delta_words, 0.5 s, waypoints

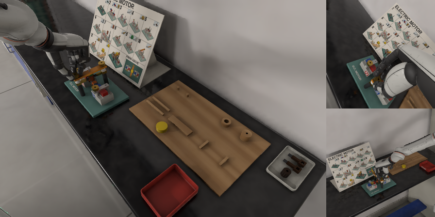R -329 479 639, 1 100 4, 31 -4 95, 13, tips 21 45 177, 34 77 178, 9 79 178, -15 61 80, -31 59 72. Base. Camera 606, -1 73 69, 100 1 0

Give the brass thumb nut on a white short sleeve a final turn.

R right 1 up 1 away 1 cw 2 open 7t500496500i500504500m500503500r500500500l501500500 B500500500
